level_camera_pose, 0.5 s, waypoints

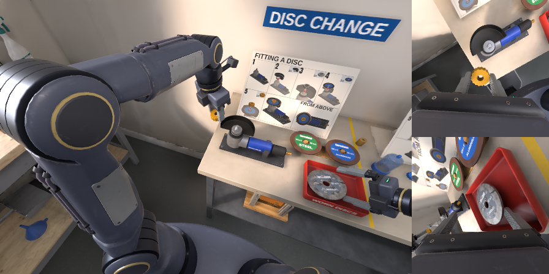R 462 550 244, -46 64 62, 38 77 -51, 110. L 35 405 436, 18 98 12, 56 0 -83, 43. Camera 623, 0 77 63, 100 0 0
R615638311454564562538577449110 L509601359518598512556500417043

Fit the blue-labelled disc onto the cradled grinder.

R621626309455565562537576447070 L509601359518598512556500417032
